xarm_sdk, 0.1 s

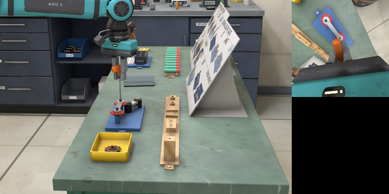R 608 213 143, 0 0 -100, -91 42 1, 16. Camera 786 -1182 556, -6 94 -33, 100 6 -1
arm.set_servo_cartesian([608.2, 213.4, 142.8, 179.7, 0.0, -114.8])
arm.set_gripper_position(125)

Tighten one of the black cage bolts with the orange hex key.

arm.set_servo_cartesian([608.3, 212.0, 142.6, 180.3, 0.0, -147.9])
arm.set_gripper_position(1)
